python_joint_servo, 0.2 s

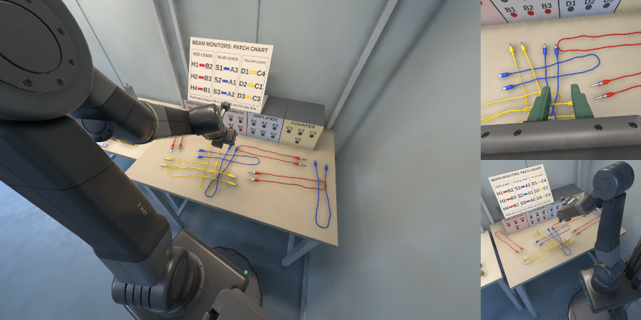R joints 64 18 111 -15 21 24, 184 -451 1056, 14 -50 -86, -97 -25 -1, 30. Torso joints 494. Base. Head -57 50. Camera -129 -67 1531, 35 -54 -77, -84 -54 0
arm.servo_j([1.121, 0.316, 1.930, -0.262, 0.374, 0.416])
arm.gripper.move(0.030)
torso.move(0.494)
base.move(0.000, 0.000, 0.000)
head.move(-1.002, 0.873)

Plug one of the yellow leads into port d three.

arm.servo_j([1.140, 0.315, 1.927, -0.248, 0.375, 0.385])
